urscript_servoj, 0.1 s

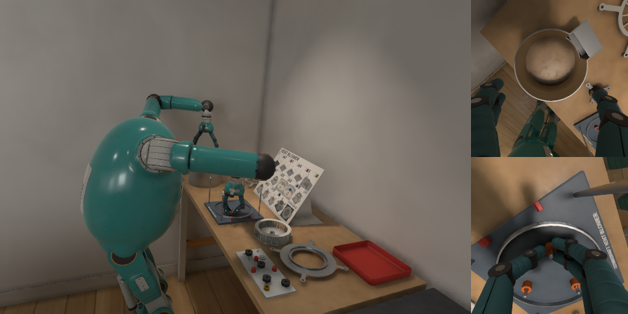R joints 91 45 -86 113 83 -72 -63, 380 -48 31, -1 7 -100, -88 48 4, 7, tips 0 -14 145, 12 11 146, -12 10 147. L joints 100 105 -81 112 -73 88 -12, 381 418 225, 1 0 -100, 76 -65 1, 126, tips 0 75 145, 12 -74 147, -12 -74 147. Torso joints 468. Base. Camera -115 -1180 615, 39 89 -25, 92 -38 8
servoj([1.5875, 0.7782, -1.4942, 1.9655, 1.4417, -1.2617, -1.1059]) # right
rq_move(240) # right
set_thumb([0.000, -0.014, 0.145]) # right
set_index([0.012, 0.011, 0.146]) # right
set_middle([-0.012, 0.010, 0.147]) # right
servoj([1.7450, 1.8264, -1.4191, 1.9565, -1.2662, 1.5405, -0.2075]) # left
rq_move(0) # left
set_thumb([0.000, 0.075, 0.145]) # left
set_index([0.012, -0.074, 0.147]) # left
set_middle([-0.012, -0.074, 0.147]) # left
set_torso([0.468])
set_base([0.000, 0.000, 0.0000])

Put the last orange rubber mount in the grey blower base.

servoj([1.5862, 0.7785, -1.4944, 1.9641, 1.4421, -1.2598, -1.1080]) # right
rq_move(255) # right
set_thumb([0.000, -0.011, 0.144]) # right
set_index([0.012, 0.009, 0.146]) # right
set_middle([-0.012, 0.007, 0.146]) # right
servoj([1.7423, 1.7856, -1.4126, 1.9665, -1.2728, 1.5314, -0.1534]) # left
rq_move(23) # left
set_thumb([0.000, 0.065, 0.145]) # left
set_index([0.012, -0.064, 0.147]) # left
set_middle([-0.012, -0.064, 0.147]) # left
